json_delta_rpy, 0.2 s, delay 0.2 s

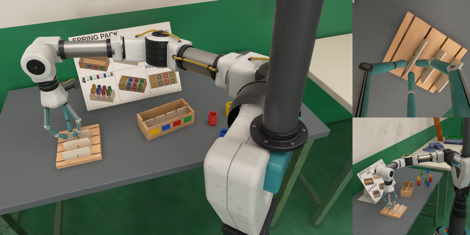R 672 -13 56, 0 0 -100, -73 68 0, 22, tips 0 -18 200, 15 9 200, -15 9 200. Base. Camera -19 341 713, 41 -62 -67, -85 -52 -3

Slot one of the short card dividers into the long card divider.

{"arm": {"grip": 0.06, "thumb": {"thumb_x": 0.0, "thumb_y": 3.9, "thumb_z": 0.0}, "index": {"index_x": -4.2, "index_y": -2.5, "index_z": 0.1}, "middle": {"middle_x": 3.5, "middle_y": -2.1, "middle_z": 0.0}}}
